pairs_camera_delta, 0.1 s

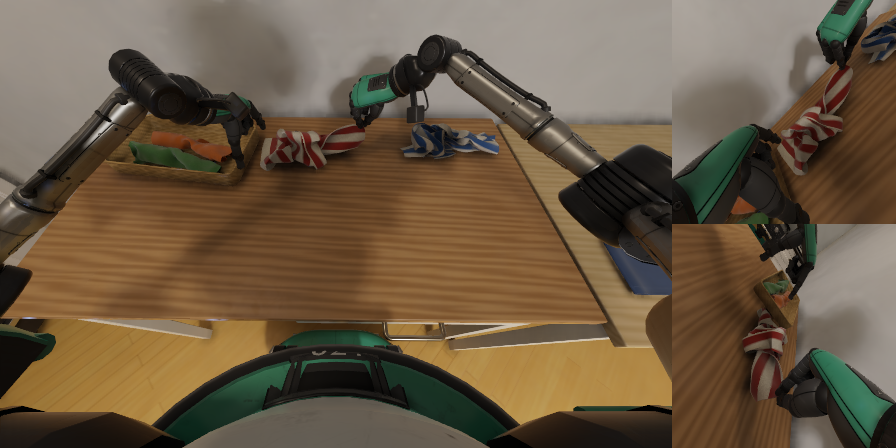R 65 -254 570, -3 20 98, -98 -20 1, 0, tips 10 41 125, 17 48 125, 6 45 63, -10 43 57, -22 42 51. L -188 -180 500, 3 43 90, -26 88 -41, 72, tips 15 12 123, 15 -106 123, 6 -44 74, -10 -40 66, -21 -39 60. Base. Head 0 52. Camera 1284, 0 -52 -86

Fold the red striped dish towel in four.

R: position x=+12 y=-1 z=-27 rotation rx=+0.5 ry=+0.3 rz=+0.4 thumb thumb_x=+6 thumb_y=+13 thumb_z=-4 index index_x=+2 index_y=-12 index_z=-5 middle middle_x=+0 middle_y=+0 middle_z=+0 ring ring_x=+0 ring_y=+0 ring_z=+0 little little_x=+0 little_y=+0 little_z=-1 | L: position x=+0 y=+0 z=+0 grip=+1 thumb thumb_x=+0 thumb_y=+0 thumb_z=+0 index index_x=+0 index_y=+0 index_z=+0 middle middle_x=+0 middle_y=+0 middle_z=+0 ring ring_x=+0 ring_y=+0 ring_z=+1 little little_x=+1 little_y=+0 little_z=+1 | base forward=+0 left=+0 turn_left=+0.0 | head pan=+0.1 tilt=-0.1
